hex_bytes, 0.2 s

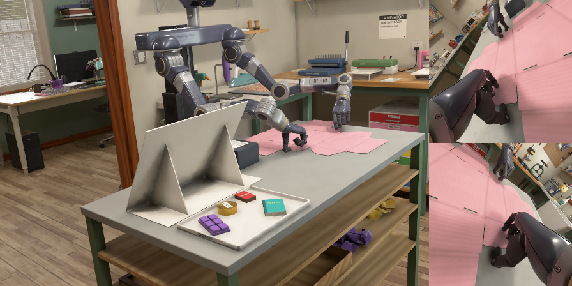R 279 536 1719, 12 99 6, 89 -13 44, 26, tips 16 18 106, 16 75 108, 6 44 74, -10 40 66, -21 39 60. L 507 535 1961, -5 99 -13, 39 14 91, 26, tips 16 -19 107, 16 -75 107, 6 -44 74, -9 -40 66, -21 -39 59. Base. Camera 1385, -2 27 96, 100 9 0

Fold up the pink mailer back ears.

819846805800800800BA28008008008008008008008008008008008008008008008167C8803800800800BBF800800800800800800800800800800800800800800800800800800
